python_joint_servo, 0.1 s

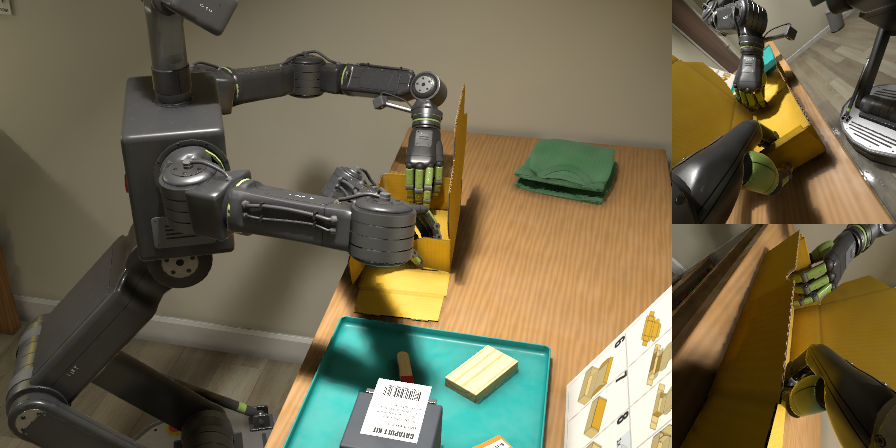R joints 94 39 -110 132 29 -75 52, 441 -105 861, 41 -36 -84, 69 72 3, 0, tips 15 39 124, 22 50 125, 5 53 124, -12 55 121, -27 56 109. L joints 79 37 -78 77 118 -80 -72, 489 122 871, -2 -6 -100, 32 94 -6, 4, tips 17 -43 120, 21 -61 125, 5 -63 125, -12 -101 123, -27 -64 110. Torso joints 338. Base. Camera 66 -1422 1732, 14 85 -50, 98 -17 -2
right.servo_j([1.644, 0.674, -1.921, 2.311, 0.506, -1.314, 0.900])
right.gripper.move(0.000)
right.move_thumb(0.015, 0.039, 0.124)
right.move_index(0.022, 0.050, 0.125)
right.move_middle(0.005, 0.053, 0.124)
right.move_ring(-0.012, 0.055, 0.121)
right.move_little(-0.027, 0.056, 0.109)
left.servo_j([1.376, 0.644, -1.364, 1.344, 2.067, -1.389, -1.265])
left.gripper.move(0.004)
left.move_thumb(0.017, -0.043, 0.120)
left.move_index(0.021, -0.061, 0.125)
left.move_middle(0.005, -0.063, 0.125)
left.move_ring(-0.012, -0.101, 0.123)
left.move_little(-0.027, -0.064, 0.110)
torso.move(0.338)
base.move(0.000, 0.000, 0.000)

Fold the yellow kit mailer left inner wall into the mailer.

right.servo_j([1.632, 0.676, -1.931, 2.304, 0.502, -1.307, 0.903])
right.move_thumb(0.021, 0.069, 0.109)
right.move_index(0.019, 0.035, 0.118)
right.move_middle(0.005, 0.046, 0.120)
right.move_ring(-0.012, 0.053, 0.120)
right.move_little(-0.027, 0.055, 0.109)
left.servo_j([1.353, 0.640, -1.364, 1.328, 2.070, -1.383, -1.284])
left.gripper.move(0.000)
left.move_thumb(0.018, -0.054, 0.116)
left.move_index(0.021, -0.056, 0.123)
left.move_middle(0.004, -0.061, 0.125)
left.move_ring(-0.012, -0.100, 0.123)
left.move_little(-0.027, -0.063, 0.109)
